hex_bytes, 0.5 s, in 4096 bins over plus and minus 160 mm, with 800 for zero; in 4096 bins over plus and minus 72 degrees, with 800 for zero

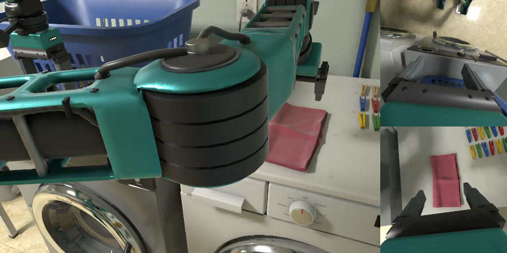R 178 288 577, 24 81 53, 91 1 -42, 94. L -325 272 639, 0 100 0, -91 0 42, 94. Camera 1296, -4 53 85, 100 8 0

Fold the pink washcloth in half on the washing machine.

done
